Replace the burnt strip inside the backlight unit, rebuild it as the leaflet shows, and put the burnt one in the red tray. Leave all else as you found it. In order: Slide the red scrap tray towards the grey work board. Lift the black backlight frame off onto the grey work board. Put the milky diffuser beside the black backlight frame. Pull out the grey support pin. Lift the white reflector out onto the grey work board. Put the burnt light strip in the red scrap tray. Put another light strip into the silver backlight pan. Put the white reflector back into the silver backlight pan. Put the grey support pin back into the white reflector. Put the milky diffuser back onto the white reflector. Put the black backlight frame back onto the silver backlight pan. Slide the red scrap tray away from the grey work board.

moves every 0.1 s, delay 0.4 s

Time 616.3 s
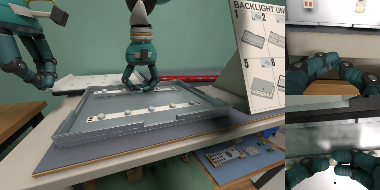C527 R501532326500600507597499522005t500487629i512508631m488509631e568442314 L448516299500600500525500403000t500507645i512501644m488487646e386452259 E486526

hold
hold
hold
hold
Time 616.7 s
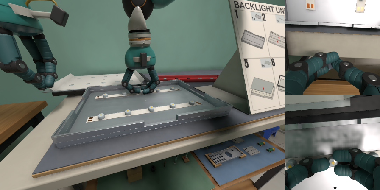C527 R501534327502600508597497522005t500487629i512508631m488509631e567443314 L448516299500600500525500403000t500507645i512501644m488487646e386452259 E486526

hold
R500500499502500500500
R500499498503500501500
R500500498
R501501499
R501501499
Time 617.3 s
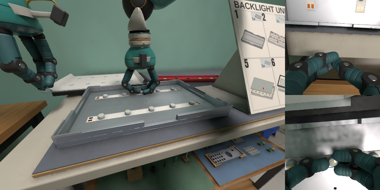C527 R501534326502600508597497522005t500487629i512508631m488509631e567443314 L448516299500600500525500403000t500507645i512501644m488487646e386452259 E486526

R501501498
R500501499498500499500
R499501500496500499500
R499503501496500499500
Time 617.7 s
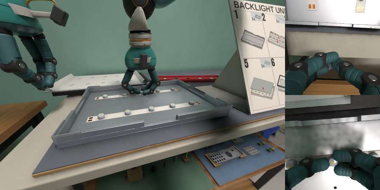C527 R501534326501599511597497522005t500487629i512508631m488509631e567442314 L448516299500600500525500403000t500507645i512501644m488487646e386452259 E486526

R500503501497500499500
R500503500
hold
R500501500i500497499
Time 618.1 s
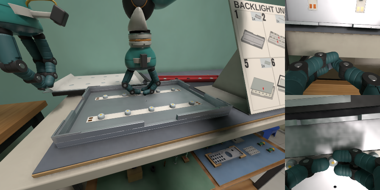C527 R501534326502600508597497522005t500487629i512508631m488509631e567443315 L448516299500600500525500403000t500507645i512501644m488487646e386452259 E486526

R500500500
R500499500501500500500
R500498500
R500498500
Rt500503499
hold
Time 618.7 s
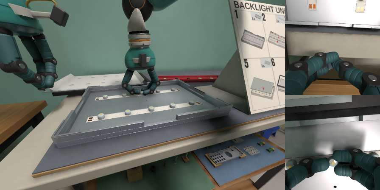C527 R501534326503600505597496522005t500487629i512508630m488509631e566444315 L448516299500600500525500403000t500507645i512501644m488487646e386452259 E486526

Ri500496498
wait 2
Rt500504498
R500500500t500503498
Rt500501499i500500499m500500499
Rt500495500i500507499m500506499
Rt500492500i500511499m500510500
Rt500492501i500511500m500510500
Rt500495500
hold
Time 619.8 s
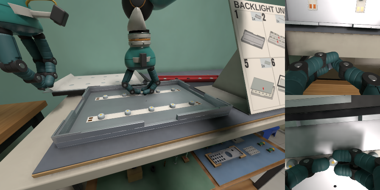C527 R501534326503600506597496522005t500487629i512508631m488509631e566443315 L448516299500600500525500403000t500507645i512501644m488487646e386452259 E486526

hold
hold
hold
hold
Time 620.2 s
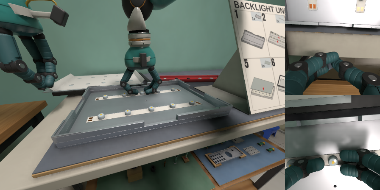C527 R501534326503600506597496522022t500480630i512519631m488519630e566443315 L448516299500600500525500403000t500507645i512501644m488487646e386452259 E486526

hold
R500483500
R500466502 L499500502
R499468509e503484495 L492501510
R498481519499500500500e500491497 L484502519
R497492529498499500500 L475503530
R496500535498499501500 L470504537
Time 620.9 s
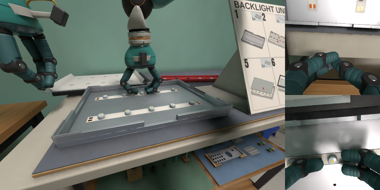C527 R502531326503600506597496522024t500479629i512520631m488520630e567442314 L448516299500600500525500403000t500507645i512501644m488487646e386452258 E486526

R497504537 L469506539
R497502538499499500500 L469504540
R496502538499499500500 L468503540501499500500
R496503537499499501500 L468504539
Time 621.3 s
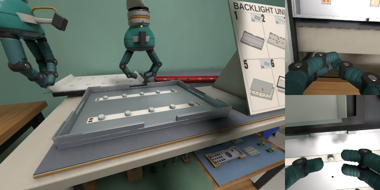C527 R501522333502600505597497523024t500479629i512520631m488520630e567439313 L441517307500600500525499403000t500507645i512501644m488487646e386454258 E486526

R496502537499499501500 L468504539
R496502538499499501500 L468504539
R496502536 L470504538
R497503533500500500500 L472504535
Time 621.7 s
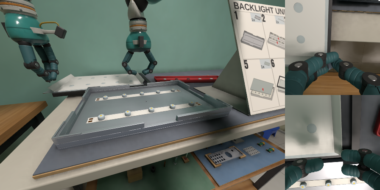C527 R499523350502600502597498524024t500479629i512520631m488520630e562445315 L427519325501600499526499403000t500507645i512501644m488487646e388457262 E486526

R498501523500500500500 L481503523
R499500510 L493501510
hold
L501499500500499501500
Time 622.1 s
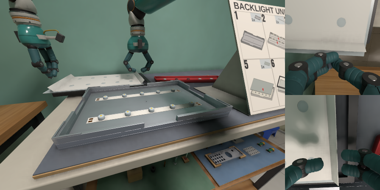C527 R497524366500600500597500525024t500479629i512520631m488520630e551453316 L413521342501600499526499403000t500507645i512501644m488487646e396460269 E486526

L500500500500499501500
R500500500500500500500
R500500500
R499508500 L501509499
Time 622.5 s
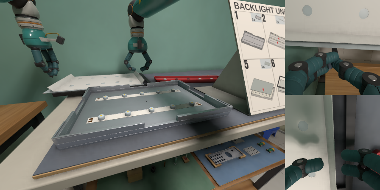C527 R497524372500600499597500526024t500479629i512520631m488520630e544457315 L409522348501600500526499403000t500507645i512501644m488487646e402462274 E486526

R497520500 L502521499
R496520499500499500500 L503520500
R496508500 L504508501
R496500499 L506500501
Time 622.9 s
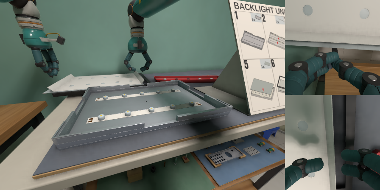C527 R497524372500600500597500526024t500479629i512520631m488520630e544457315 L408522348500600500527500404000t500507645i512501644m488487646e402461274 E486526

R496500498 L506500501
R496500499 L504500501
L502500501
Rm500499500
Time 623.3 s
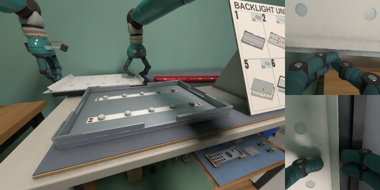C527 R495531372500600500596500526024t500479629i512520631m488520630e542461315 L410528348500600499527499404000t500507645i512501644m488487646e402465274 E486526

hold
Ri500498499
Rm500498500 L502499501
R499498500 L502497501
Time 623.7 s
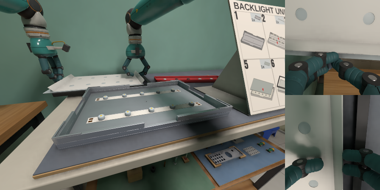C527 R494531372500600500596500526026t500479629i512521631m488521631e541461314 L411528348500600500527500404000t500507645i512501644m488487646e402465274 E486526

R499492500i500497499m500497500 L502492500
R499485499 L502485500
R499481499m500497499 L502481500
R498480499 L501481500
R498486499i500497499 L501486501
R498494499
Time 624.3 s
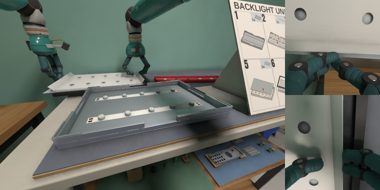C527 R494528372500600500596500526025t500479629i512521631m488521631e541461314 L411526348500600500527500404000t500507645i512501644m488487646e402464274 E486526

hold
Ri500497499 L502499500
Rm500497498
hold
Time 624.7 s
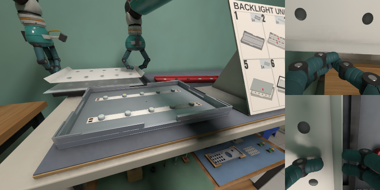C527 R494522372500600500596500526025t500479629i512521631m488521631e542457314 L411520348500600500527500404000t500507645i512501644m488487646e403460274 E486526

hold
hold
R508499490i500497498 L512500491500500499500
R519499479e541480505 L522500481e483494489
R524499474499500500500m500497499 L528499475
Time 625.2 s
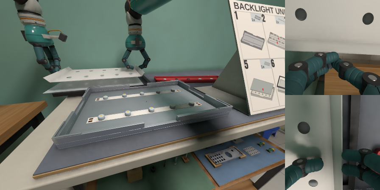C527 R495522372500600500596500526025t500479629i512520631m488520631e542457314 L411520348500600499527500404000t500507645i512501644m488487646e402460274 E486526

R528499469i500497499 L532499470
R532500464 L536501467499500499500
R535499462499501500500 L539500465
R536499462 L540500464498501499500
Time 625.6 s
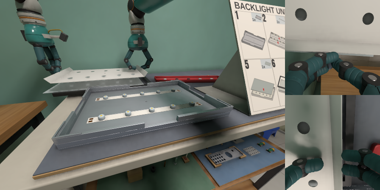C527 R499522368500600500596500526024t500479629i512520630m488520630e551452316 L415520344500600499527499404000t500507645i512501644m488487646e399459271 E486526

R535499463498500500500 L539500464
R535500462e541489485 L539501464
R535500463e539489482 L538500464499500498500e501495500
R535499462 L539500464
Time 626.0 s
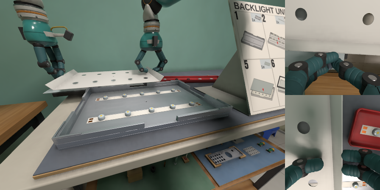C527 R513522353501600499597500526024t500479629i512520630m488520630e573445314 L429520330500600499527499404000t500507645i512501644m488487646e392457266 E486526

R535499462499500500500 L539500464499500499500
R532501465 L536502466
R519506478m500497499 L523506480
R505510492499500499500m500497500 L509510493499500499500
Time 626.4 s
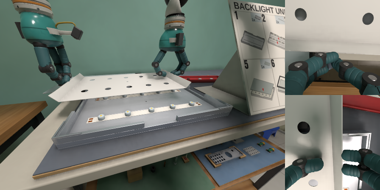C527 R529523337501600498597500526024t500479629i512520630m488520630e592440307 L446520314501600498526498403000t500507645i512501644m488487646e391456265 E486526

R499508499 L503508499
R498503500499500500500 L502503501
Ri500496499
R498499499
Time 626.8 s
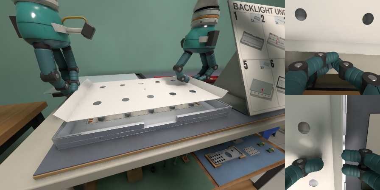C527 R542524324501600498597500525024t500479629i512520630m488520630e606440299 L459522302501600497526497403000t500507645i512501644m488487646e393456267 E486526

hold
Rm500496498
hold
hold
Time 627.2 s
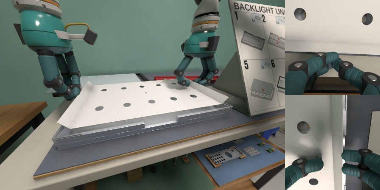C527 R543526324501600496597500525025t500479629i512520631m488520631e606441299 L459524301501600496526496404000t500507645i512501644m488487646e394458267 E486526

R498503500 L502503500
R498507500499500500500 L502507500499500499500
R498509500 L502510501
R498510499 L502510501
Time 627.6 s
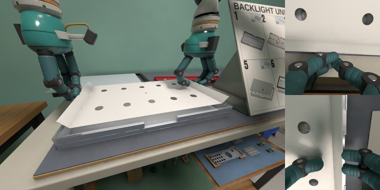C527 R543526324501600496597500525024t500479629i512520631m488520631e606441299 L459524301501600496526496404000t500507645i512501644m488487646e394458267 E486526

R498509499 L502509501
R498507499 L502507500
R498506500 L502506501
R498506500m500497498 L502506501
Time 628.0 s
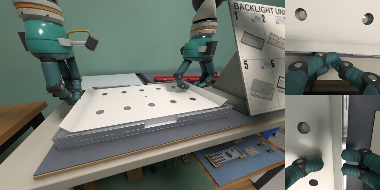C527 R543529324501600495597500525024t500479629i512520631m488520631e606442300 L459527301501600495526495404000t500507645i512501644m488487646e394459267 E486526

Ri500496498
hold
hold
R503500500e501497497 L493500498
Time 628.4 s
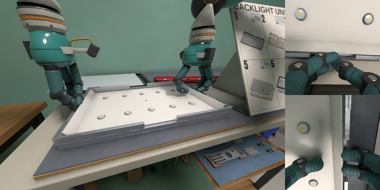C527 R543533324501600495597500525024t500479629i512520631m488520631e605444301 L459531301502600495526495404000t500507645i512501644m488487646e394461268 E486526

R509497502e505495495 L485498496e489495490
R511483503i500499500m500499500 L484485496t500488494i500506497m500513495
R509472502i500502501m500502501 L492472498500499500500t500487494m500514495
R505480501i500503501 L510480502500492501500t500486493i500507496
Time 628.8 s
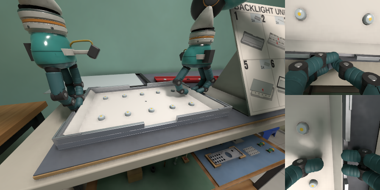C527 R543533324501600495597500525024t500479629i512519630m488520630e605444301 L459531301502600495526495404000t500507645i512501644m488487646e394462268 E486526

R501492501500500500500i500503501m500502501 L527493507501485502500m500515494
R499498501501500500500 L535500510501482502500i500508496
R499497500 L536500510500482502500t500486493
R499497499 L536500510501482502500m500516493
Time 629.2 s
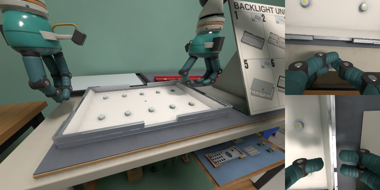C527 R547525325501600496597500525022t500479629i512518630m488518630e609441298 L454523300502600496529495404000t500507645i512501644m488487647e390457264 E486526

R499498499501500500500 L535500509501481502500e533497520
R498498500 L536500510501481502500e534496518
R498497500 L536500510501482502500
R499498500501500501500 L536500509502482501500
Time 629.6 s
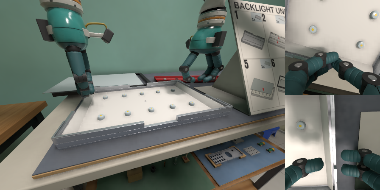C527 R546523325501600497597500525024t500479629i512520630m488520630e609440297 L469523304500600497553497415000t500506645i512501644m488487647e401457273 E486526

R499498500 L535499509502481501500
R499497499 L535499510501481502500
R499497499501500500500 L534501510501482502500
R499498500 L531507508501484501500
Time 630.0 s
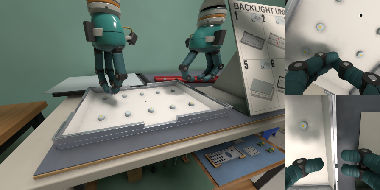C527 R546523325501600498597500525024t500479629i512520630m488520630e609439297 L485523309497600498575501434000t500506645i512501644m488487647e416456281 E486526

L525512506501487501500
R499499500 L514509504501493501500
L504503502501498500500
L500500500
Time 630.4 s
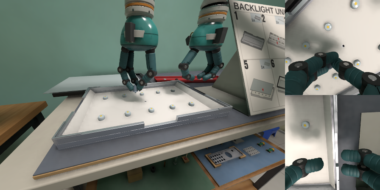C527 R545522324500600499597500525024t500479629i512520630m488520630e609439296 L500523313494600498590504457000t500506645i512501644m488487647e433457286 E486526

hold
hold
hold
L501507500
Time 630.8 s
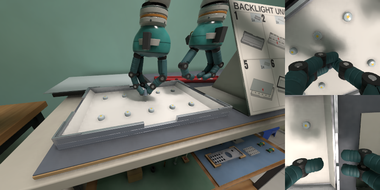C527 R545521325500600499597500525024t500479629i512520630m488520630e609439296 L505526314494600499594506466000t500506645i512501644m488487647e441459287 E486526

L501514500
L501513499
L501507500
hold
L500502500
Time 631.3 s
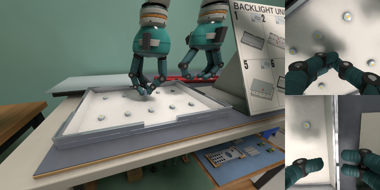C527 R545521325500600499597500525024t500479629i512520630m488520630e609439296 L506527314494600499594505465000t500506645i512501644m488487647e441459288 E486526

L500502500
L500503500
L500503500
L500503500
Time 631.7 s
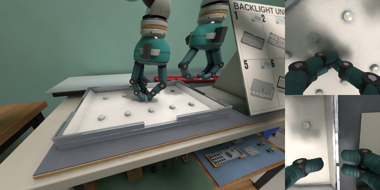C527 R545521325500600499597500525024t500479629i512520630m488520630e609439296 L506531314494600499594505465000t500506645i512501644m488487647e441461288 E486526

hold
hold
L500500500
L500499500
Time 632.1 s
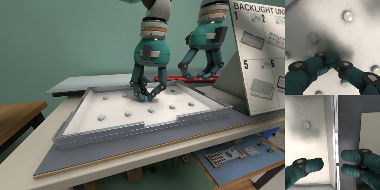C527 R545521325500600499597500525024t500479629i512520630m488520630e609439296 L506532314494600499594505465000t500506645i512501644m488487647e441462288 E486526

hold
L500499500
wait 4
L500500500t500489495i500506497m500512495
Lt500496499i500502499m500504499
Lt500501500i500499500m500499500
Lt500502500i500498500m500498500
Lt500503500i500497500m500497500
Lt500504500i500496500m500496500
Lt500510500i500484501m500490499
Lt500511500i500484501m500493499
Lt500511500i500486502m500497500
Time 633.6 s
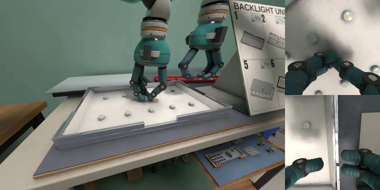C527 R545521325500600499597500525024t500479629i512520630m488520630e609439296 L506532314494600499594505465000t500508645i512499645m488485647e441462288 E486526

Lt500508500m500503500
Lt500506500
hold
Lt500502501m500501500
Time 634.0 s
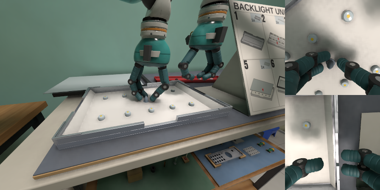C527 R545521325500600499597500525024t500479629i512520630m488520630e609439296 L506532314494600499594505465018t500517645i512486645m488478646e441462288 E486526

hold
Lt500500501
Rt500496500i500504500m500504500 L500497500t500506501i500493500m500494500
R500498500t500488501i500512500m500513500 L499483500t500510500i500490500m500491500
R498496502t500485507i500520512m500521512 L497468502500499500500t500504500i500495500m500495500
R488497509500500501500t500478515i500522515m500522515 L484472508500496499500t500507500i500490500m500490500
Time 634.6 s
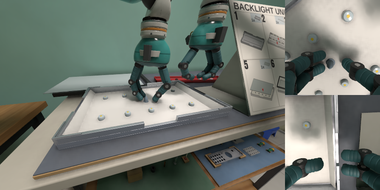C527 R545521325500600499597500525024t500479629i512520630m488520630e609439296 L506532314494600499594505465025t500523645i512482647m488481646e441462288 E486526

R476499517500500502500t500475514i500524513m500524513 L469486514500493498500t500512500i500484500m500484500
R468500522t500471510i500526507m500526507 L458496519500491497500t500521500i500476500m500476500
R465501525499500502500t500470503i500525503m500525503 L454499522500490497500t500526500i500472500m500472500
R465501526t500479501e467503519 L453501523500490497500t500526500i500472500m500472500
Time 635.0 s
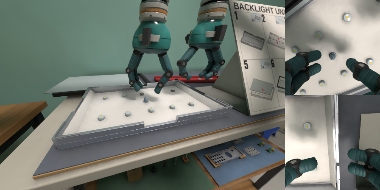C527 R545520325500600499597500525043t500470631i512529633m488530633e609439296 L505524314494600499594505466039t500530646i512474647m488475646e440458287 E486526

R465501525500500503500t500488499i500513499m500513499e466503517 L453501523501490496500t500527500i500476500m500474500
R464500525500499503500 L452501522501490496500i500484500e469500489
R465501525500500502500m500504500 L452501522500490497500t500510499i500489499m500490499
R465500526500500502500t500499500 L453499523501490497500t500504498i500495499
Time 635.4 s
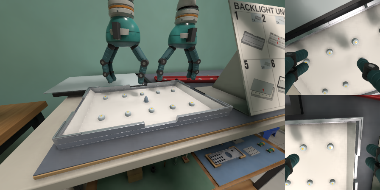C527 R530520335497600498597503525116t500432646i512565647m488565647e598440304 L486521323499600499598501480086t500552646i512449648m488449647e426457285 E486526

R465501526500500503500 L453501522501490497500t500501499
R464501526500500503500 L453501522501489497500
R464500525500500503500 L453501522500489497500
R465501525 L453501522500490497500
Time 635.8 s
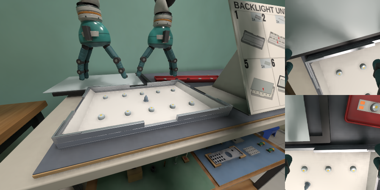C527 R514520347494600497596507525126t500426645i512574646m488575646e582442311 L465520333505600500600495496126t500574646i512427647m488427647e413457280 E486526

R466501525500500502500 L454500522501490497500
R468500523500500502500 L458501520501491497500
R471500522501500502500 L461501518501492498500
R478501517501500502500 L471501513501493498500
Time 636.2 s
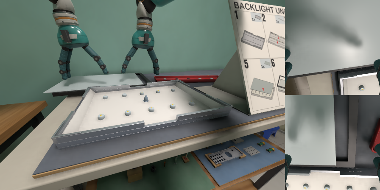C527 R498520358490599496596511525126t500425646i512574646m488574647e565448316 L445521343510600501599490512126t500575645i512426647m488427647e406459276 E486526

R490500508 L486500506
hold
R501499501
hold
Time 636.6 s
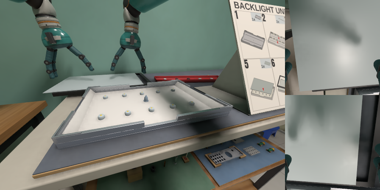C527 R485521367487599496596514526126t500425646i512574646m488574647e544455315 L427521351514599504596486525126t500575645i512426647m488427647e405461276 E486526

hold
hold
hold
hold
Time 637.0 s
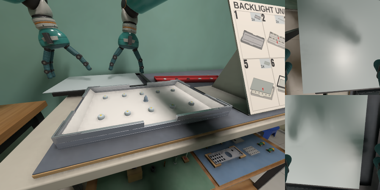C527 R483520369486599496596514526126t500425646i512574646m488574647e539457314 L425521352514599504595485526126t500575645i512426647m488427647e405462276 E486526

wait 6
R499513500 L500514501
R498524499 L501526501
R497522499 L501524501
R498512500 L502513501
R497506499 L503506500
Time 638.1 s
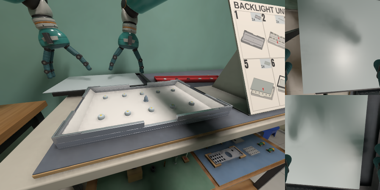C527 R483520369487599496596514526126t500425646i512574646m488574647e539457314 L425521352514599504595485526126t500575645i512426647m488427647e405461276 E486526

R495502498 L505501501
R494500498 L505500502
R495500499 L505500502
R497500499 L504500501
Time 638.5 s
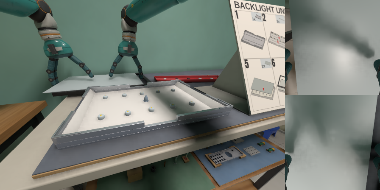C527 R482528369487599496596514526126t500425646i512574646m488574647e538462314 L425530353514599504595485526126t500575645i512426647m488427647e406466277 E486526

Ri500499501
Ri500498502m500497501 Li500502501
Ri500497502 Lm500503501
Ri500496502m500496501 Li500503502m500503502
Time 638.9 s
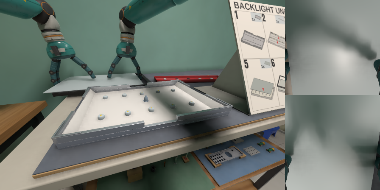C527 R481529368487599496596514526126t500425646i512575646m488575646e536463313 L427530353514599504595485526126t500575645i512425646m488425646e407466277 E486526

R499499500i500495502 L501498500i500504502m500504502
R499496500m500496501 L501495500
R498489499i500495502m500496501 L501489500m500505502
R498482499 L502483500i500505501m500505502
